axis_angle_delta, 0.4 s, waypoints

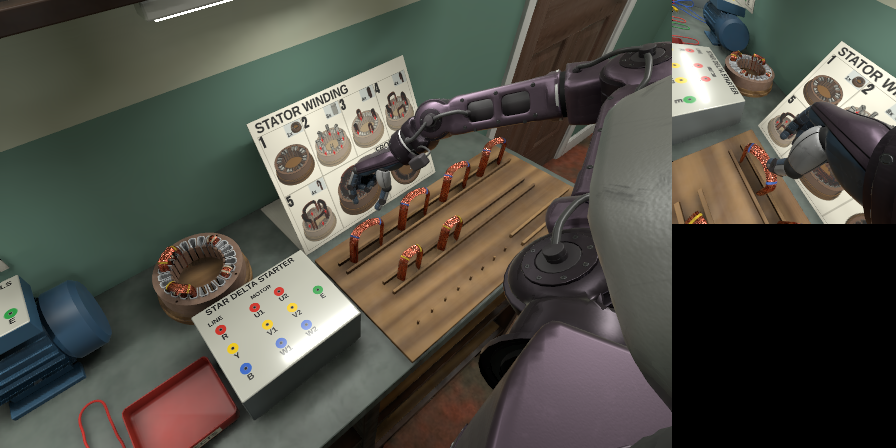R 371 -419 154, -2 26 -97, 99 10 1, 19, tips 13 17 104, 13 61 105, 5 37 63, -8 34 56, -18 33 50. Base. Camera 159 65 674, 34 -58 -74, -88 -47 -4

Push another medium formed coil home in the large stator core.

position: -12.8 -8.1 -2.5; rotation: 0.33 -0.01 -0.94 26.5; gripper: 1.9; thumb: 0.1 0.0 0.0; index: 0.0 0.0 0.0; middle: 0.0 0.0 0.0; ring: 0.0 0.0 0.0; little: 0.0 0.0 0.0
base: 0.0 0.0 0.0
